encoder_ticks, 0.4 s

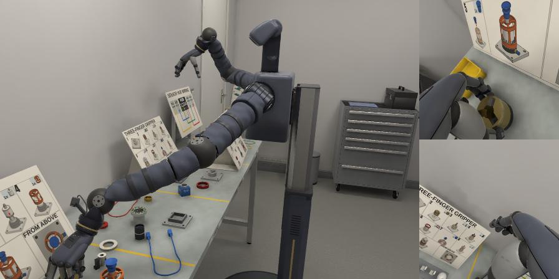R joints 98 42 -51 113 -104 115 -119, 475 -181 508, 0 0 -100, 100 0 0, 96, tips 15 -12 123, 21 106 124, 4 106 125, -13 107 122, -28 104 102. L joints 37 62 -44 34 50 -42 50, 458 789 33, 0 0 -100, -36 -93 0, 49, tips 15 -14 125, 24 -78 126, 6 -78 126, -10 -40 66, -21 -39 59. Torso joints 811. Base. Camera -96 1400 632, 26 -93 -26, -96 -28 2
3161,2524,1473,3334,867,3355,689,96,15,-12,123,21,106,124,4,106,125,-13,107,122,-28,104,102,2470,2753,1551,2433,2620,1576,2616,49,15,-14,125,24,-78,126,6,-78,126,-10,-40,66,-21,-39,59,811,0,0,2048

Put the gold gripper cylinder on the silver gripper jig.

3160,2525,1473,3335,868,3355,689,96,15,-12,123,21,106,124,4,106,125,-13,107,122,-28,104,102,2467,2761,1552,2447,2619,1569,2623,32,16,-34,120,23,-65,123,6,-66,122,-10,-40,61,-20,-39,55,811,0,0,2048
